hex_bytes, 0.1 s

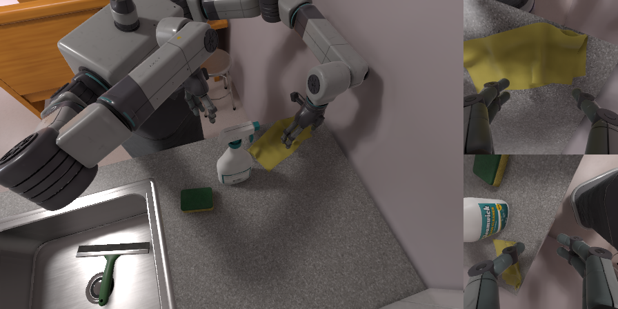R -86 561 440, 17 97 -19, -65 26 71, 51, tips 0 -34 145, 12 34 147, -12 33 147. L 221 633 409, -1 100 0, 85 1 52, 99, tips 0 59 146, 12 -57 147, -12 -58 147. Camera 1602, -1 88 47, 100 1 0

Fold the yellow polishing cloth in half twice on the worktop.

80080080080080080099780080080080080080080080080080F81688F80080780E357800800800800800800800800800
